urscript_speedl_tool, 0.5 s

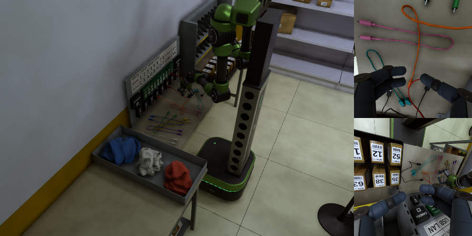R 324 1176 2114, -31 88 -36, -21 -43 -88, 24, tips 0 -21 129, 12 20 131, -12 20 131. L 81 1407 1824, 3 100 5, -93 0 38, 25, tips 0 22 129, 12 -20 131, -12 -20 130. Base. Camera 1490, 1 67 74, 100 -1 0

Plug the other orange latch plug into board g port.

speedl(in_tool([-0.001, -0.001, 0.000, 0.00, 0.00, 0.00]), a=5) # right
rq_move(207) # right
set_thumb([0.000, 0.000, 0.000]) # right
set_index([0.000, 0.000, 0.000]) # right
set_middle([0.000, 0.000, 0.000]) # right
speedl(in_tool([0.000, 0.001, 0.033, 0.02, 0.03, 0.02]), a=5) # left
rq_move(205) # left
set_thumb([0.000, 0.000, 0.000]) # left
set_index([0.000, 0.000, 0.000]) # left
set_middle([0.000, 0.000, 0.000]) # left
set_base([0.000, 0.000, 0.000])
